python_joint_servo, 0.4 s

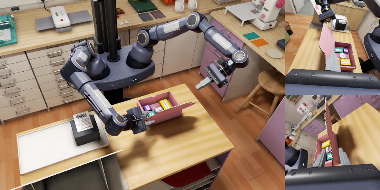R joints 8 63 24 50 18 84 -67, 589 -23 156, -27 82 -50, 86 -3 -52, 36. L joints 22 46 17 47 22 98 -96, 579 230 252, -8 -82 -57, -100 3 8, 0. Torso joints 506. Base. Camera 1211 -355 1051, -62 29 -73, 40 92 2
right.servo_j([0.148, 1.096, 0.423, 0.877, 0.308, 1.463, -1.165])
right.gripper.move(0.036)
left.servo_j([0.381, 0.801, 0.297, 0.822, 0.380, 1.716, -1.677])
left.gripper.move(0.000)
torso.move(0.506)
base.move(0.000, 0.000, 0.000)

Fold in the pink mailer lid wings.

right.servo_j([0.119, 1.103, 0.430, 0.984, 0.311, 1.328, -1.184])
right.gripper.move(0.019)
